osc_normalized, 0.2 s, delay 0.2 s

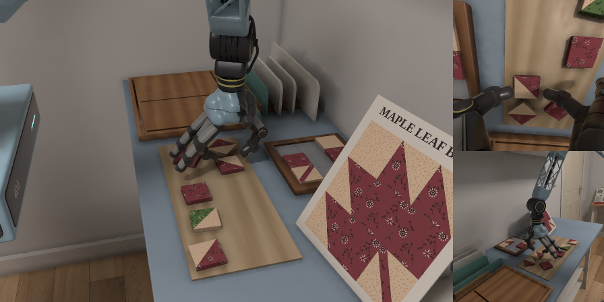R 563 232 44, -1 0 -100, -100 -7 1, 52, tips 0 -39 162, 30 124 157, 0 37 164, -30 124 157. Camera 333 -595 598, 22 82 -53, 97 -26 1

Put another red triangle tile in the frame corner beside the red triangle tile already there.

[0.000, 0.004, -0.007, 0.000, 0.000, 0.000, 0.32, 0.000, 0.000, 0.000, 0.000, 0.000, 0.000, 0.000, 0.000, 0.000, 0.000, 0.000, 0.000]
